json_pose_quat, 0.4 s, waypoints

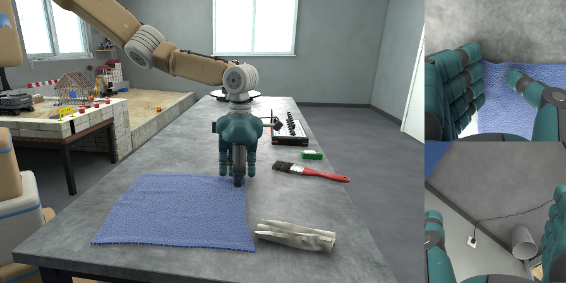R 662 -242 178, 0 0 -100, 0 100 0, 156, tips 0 -96 181, 43 93 184, 14 93 184, -14 93 184, -43 93 184. L 455 612 28, -1 0 -100, 79 -61 0, 34, tips 0 31 180, 43 -29 183, 14 -29 183, -14 -29 183, -43 -29 183. Camera 1003 144 368, -78 54 -32, 57 82 0
{"right": {"position": [0.662, -0.242, 0.178], "rotation": [0.002, 0.000, -1.000, 0.001], "gripper": 0.156, "thumb": [0.000, -0.096, 0.181], "index": [0.043, 0.093, 0.184], "middle": [0.014, 0.093, 0.184], "ring": [-0.014, 0.093, 0.184], "little": [-0.043, 0.093, 0.184]}, "left": {"position": [0.455, 0.612, 0.028], "rotation": [0.001, -0.898, -0.439, 0.004], "gripper": 0.034, "thumb": [0.000, 0.031, 0.180], "index": [0.043, -0.029, 0.183], "middle": [0.014, -0.029, 0.183], "ring": [-0.014, -0.029, 0.183], "little": [-0.043, -0.029, 0.183]}}

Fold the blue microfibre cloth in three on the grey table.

{"right": {"position": [0.662, -0.241, 0.178], "rotation": [0.001, 0.000, -1.000, 0.001]}, "left": {"position": [0.455, 0.611, 0.024], "rotation": [0.006, -0.897, -0.441, 0.008], "gripper": 0.022, "thumb": [0.000, 0.025, 0.180], "index": [0.043, -0.022, 0.183], "middle": [0.014, -0.022, 0.183], "ring": [-0.014, -0.022, 0.183], "little": [-0.043, -0.022, 0.183]}}
